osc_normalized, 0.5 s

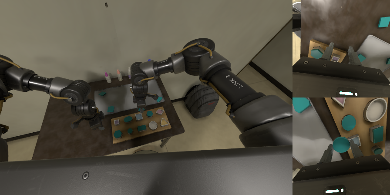R 454 11 81, 0 0 -100, -100 -5 0, 52. L 351 254 79, 0 0 -100, 92 38 0, 46. Base. Camera 121 -3 688, 56 -3 -83, -5 -100 0

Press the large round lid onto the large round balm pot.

[-0.426, -0.269, -0.019, 0.001, -0.004, 0.007, 0.23, 0.319, 0.568, -0.144, -0.005, 0.000, 0.305, 0.16, 0.000, 0.000, 0.000]
